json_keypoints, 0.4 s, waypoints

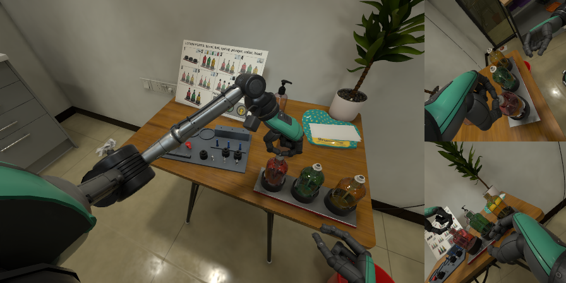R 376 -101 818, 53 84 -14, 84 -54 0, 15, tips 15 32 124, 23 61 125, 6 62 125, -10 40 66, -22 39 60. L 510 42 896, 0 -1 -100, -21 98 -1, 0, tips 17 -37 106, 20 -52 107, 6 -44 65, -10 -42 57, -22 -41 52. Base. Head 27 39. Camera 128 39 1303, 61 35 -71, 45 -89 -5
{"right": {"points": [312.1, -201.0, 834.7, 361.0, -91.3, 817.6, 390.4, -110.0, 817.6], "thumb": [14.9, 31.9, 124.1], "index": [23.4, 61.3, 125.2], "middle": [6.3, 62.0, 125.5], "ring": [-10.1, 40.3, 66.2], "little": [-21.7, 39.0, 59.8]}, "left": {"points": [510.2, 42.5, 1016.5, 508.2, 51.5, 896.4, 512.3, 32.0, 896.5], "thumb": [17.3, -36.5, 106.2], "index": [19.5, -52.3, 107.3], "middle": [6.4, -44.3, 64.7], "ring": [-10.0, -41.8, 57.3], "little": [-21.6, -41.2, 52.5]}, "base": [0.0, 0.0, 0.000], "head": [0.470, 0.679]}

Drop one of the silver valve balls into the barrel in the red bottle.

{"right": {"points": [312.2, -200.7, 834.8, 361.0, -91.1, 817.7, 390.6, -109.8, 817.7], "thumb": [14.7, 31.4, 124.5], "index": [23.4, 61.4, 125.2], "middle": [6.3, 62.2, 124.8], "ring": [-10.2, 41.0, 65.9], "little": [-21.5, 39.1, 59.7]}, "left": {"points": [510.5, 42.4, 1015.1, 507.9, 53.4, 895.1, 512.8, 30.1, 895.2], "thumb": [17.3, -32.3, 106.9], "index": [19.6, -57.4, 107.7], "middle": [6.4, -44.4, 64.7], "ring": [-10.5, -41.4, 57.9], "little": [-20.7, -40.3, 53.3]}, "base": [0.0, -0.1, 0.000]}
